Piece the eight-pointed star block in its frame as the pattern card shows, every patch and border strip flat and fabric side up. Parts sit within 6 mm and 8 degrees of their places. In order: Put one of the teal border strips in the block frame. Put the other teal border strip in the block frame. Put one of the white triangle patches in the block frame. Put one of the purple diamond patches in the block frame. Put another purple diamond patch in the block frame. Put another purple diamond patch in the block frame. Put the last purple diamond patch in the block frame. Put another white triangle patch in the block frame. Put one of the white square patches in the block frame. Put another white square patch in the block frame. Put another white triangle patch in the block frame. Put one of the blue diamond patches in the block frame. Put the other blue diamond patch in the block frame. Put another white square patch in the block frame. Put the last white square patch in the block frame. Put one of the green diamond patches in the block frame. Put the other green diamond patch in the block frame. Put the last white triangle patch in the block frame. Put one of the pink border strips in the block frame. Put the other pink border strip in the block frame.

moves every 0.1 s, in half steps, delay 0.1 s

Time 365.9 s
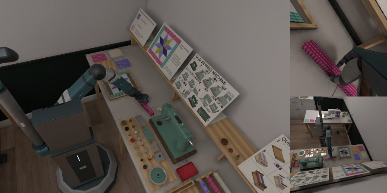C549 R521804495509599488579500562015t515526624i515568625m507543569e445684455

R500494500
R500490500
R500484500
R500474500
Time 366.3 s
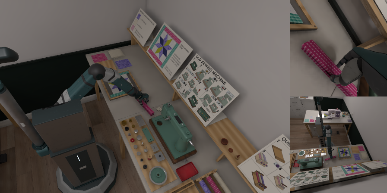C549 R521802495509599488579500562015t515526624i515568625m507543569e444683454

R500468500
R500464500
R500466500
R500474500
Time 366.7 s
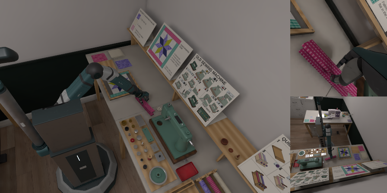C549 R521796495509599489579500562015t515526624i515568625m507543569e441679452

R500482500
R500490500
hold
hold
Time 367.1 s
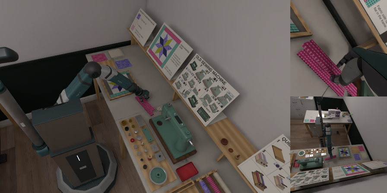C549 R521793495509599489579500562015t515526624i515568625m507543569e440678452

hold
B502500500
B508500500
B517500500
B527500500
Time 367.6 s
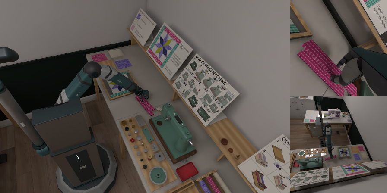C549 R520793497509599489579500562015t515526624i515568625m507543569e438678455

B536500500
B544500500
B551500500
B557500500
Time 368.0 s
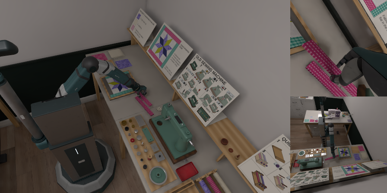C549 R514793511509599489579500562015t515526624i515568625m507543569e431678471

B562500501
B567500501
B571500501
B573500500
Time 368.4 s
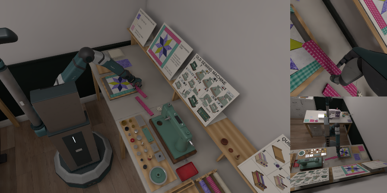C549 R503793536509599489579500562015t515526624i515568625m507543569e420678496

B573500500
Rt499505499 B572500500
B570500501
B567500501
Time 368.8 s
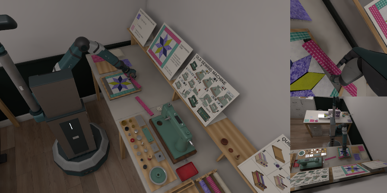C549 R490793563509599489579500562015t515526624i515568625m507543569e407678523

B563500501
B558500500
B551500500
B543500500
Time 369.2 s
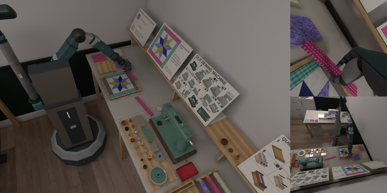C549 R479793587509599488578500562015t514526624i515568625m507543569e397678545

B536500500
B527500500
B518500500
B508500500
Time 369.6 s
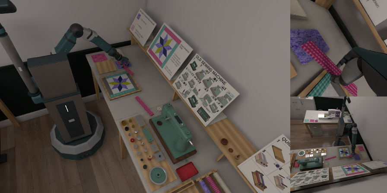C549 R473793600509599488578500562015t514526624i515568625m507543569e392678556

hold
hold
R505500491500502500500
R511500484500504500500
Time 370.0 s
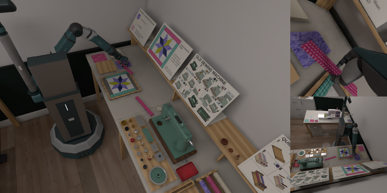C549 R473793600509599489578500562015t514526624i515568625m507543569e392678557

R517502473500506500500
R521504464500506500500
R523504459499508498500
R526504456499508498500
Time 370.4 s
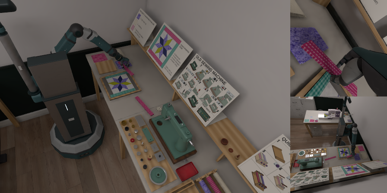C549 R477793594509599488581500558015t514526624i515568625m507543569e394679554

R524502456498508501500
R526502456498508501500
R526502456499508498500
R526504454499508498500
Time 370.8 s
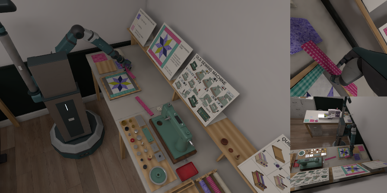C549 R482794585508599487584500554015t514526624i515568625m507543569e396680551

R524502455499508498500
R524502456500508500500
R524502456498508501500
R526502454498508501500
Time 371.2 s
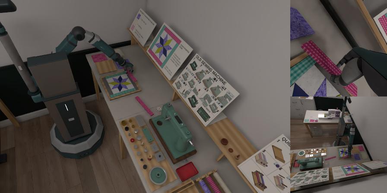C549 R487794576508599486587500549015t514526624i515568625m507543569e399681548

R525502452499508498500
R526502454499508498500t501505499
R521512462499506498500
R514522472500504500500
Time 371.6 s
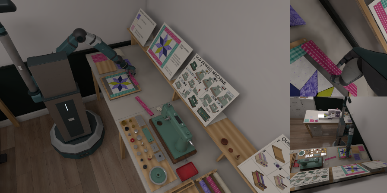C549 R492795567507599485590500544015t514526624i515568625m507543569e401683544

R508524483
R504520494
R502512499500500500500
R500504500
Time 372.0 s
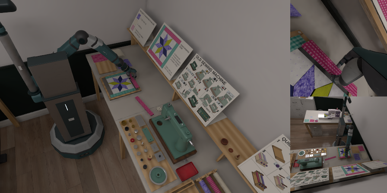C549 R493800564507599485591500542015t515526624i515568625m507543569e404685544

hold
hold
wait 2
R500502500
hold
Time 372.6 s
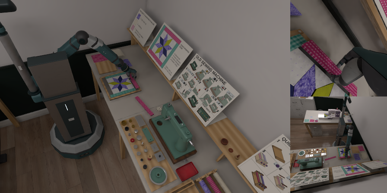C549 R494800564507599485591500542015t515526624i515568625m507543569e404686544

R499504503
R499504503
R498508501500498500500
R500508500
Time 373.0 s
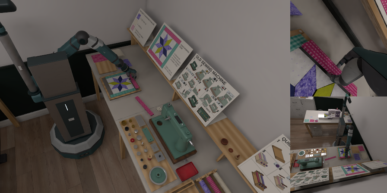C549 R493801565507599485591500542015t515526624i515568625m507543569e404686544

R500508500
R501506502
R500506500499498498500
hold
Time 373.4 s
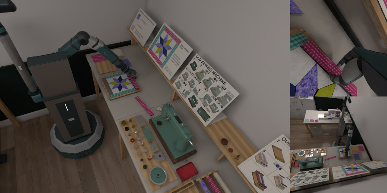C549 R494802565507598484590500543015t515526624i515568625m507543569e405687544

R500502500500500500500
hold
hold
hold
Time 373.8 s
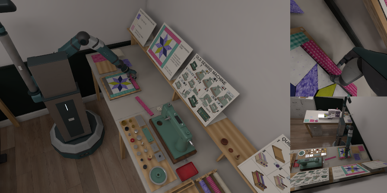C549 R494803565508598484590500543015t515526624i515568625m507543569e405687544

R497498499
hold
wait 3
Rt500502500i500498500
Rt500499500i500499500
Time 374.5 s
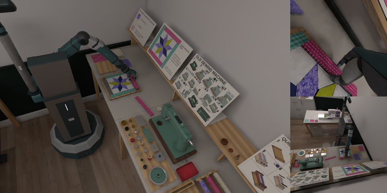C549 R493803565508598484590500543015t515526624i515569625m507543569e405687544

Rt500498500i500502500
Rt500497500i500503500
hold
Rt500498500i500501500m500500501
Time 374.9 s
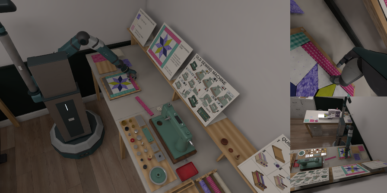C549 R493803565508598484590500543019t514523624i515571625m507543569e405687544

Rm500500503
Rm500500504
Rt501499500m500500502
Ri501501500m499500502
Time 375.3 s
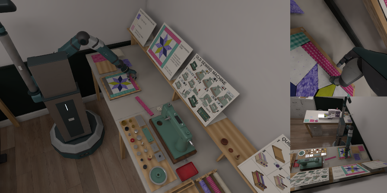C549 R493803565508598484590500543021t515522624i515572625m506543573e405687544

Ri500501500m499500502
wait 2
R499496498
R499486498e500486500
R500472500e500472500
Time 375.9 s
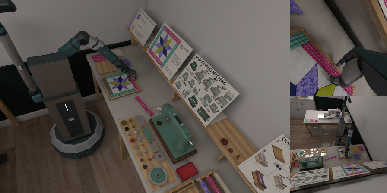C549 R493801565508598484590500543021t515521624i515573625m506543574e405686544

R501458502e500460500
R498448501e496452500
R500446500e496450500
R500452500e500454500
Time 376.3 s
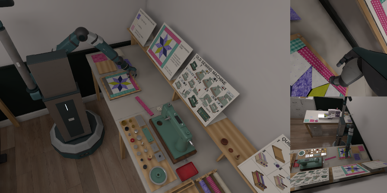C549 R493791565508598484590500543021t515521624i515573625m506543574e404676544

R500456500e500456500
R500458500e500458500
R500460500e500460500
R500460500e500460500
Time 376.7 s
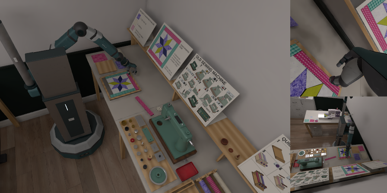C549 R493782565508598484590500543021t515521624i515573625m506543574e404667544

R500460500e500460500
R500460500e502460499
R500464500e504462500
R500472500e507468501
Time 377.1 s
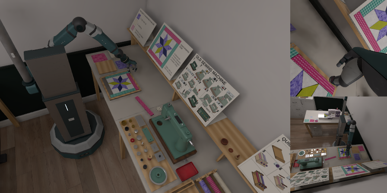C549 R493774565508598484590500543021t515521624i515573625m506543574e404659544

hold
hold
hold
hold
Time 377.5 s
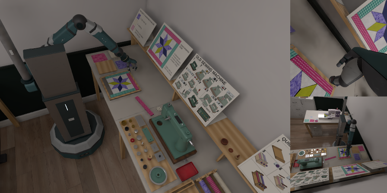C549 R493773565508598484590500543021t515521624i515573625m506543574e405657544

hold
R494502507500498500500
R489508516500496500500t500496500i500504500
R482514528500494500500
R477518536500492500500
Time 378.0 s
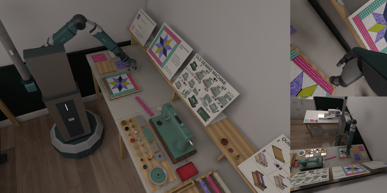C549 R492774567508598484589500545024t515520624i515575625m506543574e405657546

R473520543500492500500
R472520545501492502500
R472520545501492502500
R474522544500492500500
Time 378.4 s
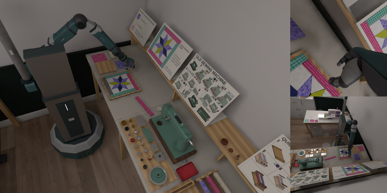C549 R486778576508598485587500550027t515518624i515577625m506543574e404658550

R474524544500492500500
R476526544500492500500
R475524542500492500500
R476518539500492500500
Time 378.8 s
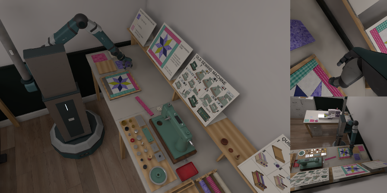C549 R481783584509598485583500555027t515518624i515577625m506543574e405661555

R481514532500494500500
R487510521500496500500
R494506511
hold
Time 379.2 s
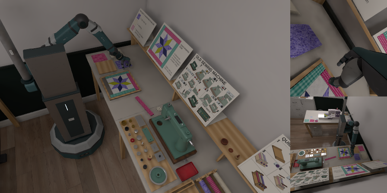C549 R478786590510599486581500559027t515518624i515577625m506543574e405662557

hold
hold
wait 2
B499500500
B492500500
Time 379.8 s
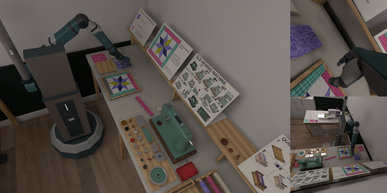C549 R478786590510599486581500559027t515518624i515577625m506543574e405662557

B482500500
B471500500
B462500500
B453500500
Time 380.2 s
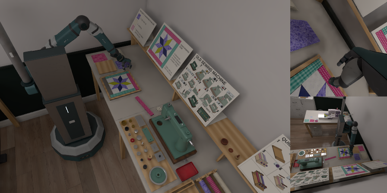C549 R482786580510599486581500559027t515518624i515577625m506543574e409662548

B446500500
B440500500
B435500499
B430500499
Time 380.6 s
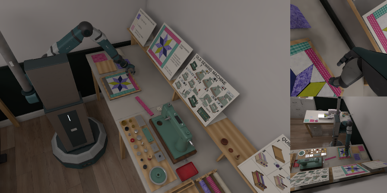C549 R493786558510599486581500559027t515518624i515577625m506543574e419662525

B428500500
B428500500
B429500500
B431500500
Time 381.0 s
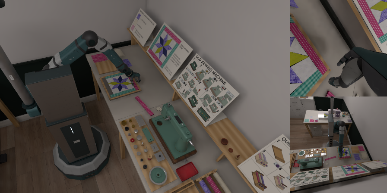C549 R505786531510599486581500558027t515518624i515577625m506543574e432662498

B434500500
B439500500
B445500500
B453500500
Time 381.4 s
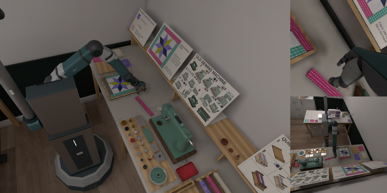C549 R516786507510599486581500558027t515518624i515577625m506543574e442662475

B461500499
B470500500
B480500500
B490500500
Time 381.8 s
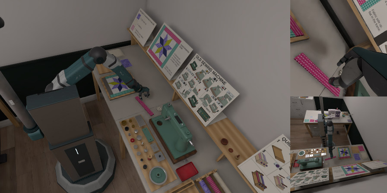C549 R522786495510599486581500558027t515518624i515577625m506543574e448662463

hold
hold
hold
hold
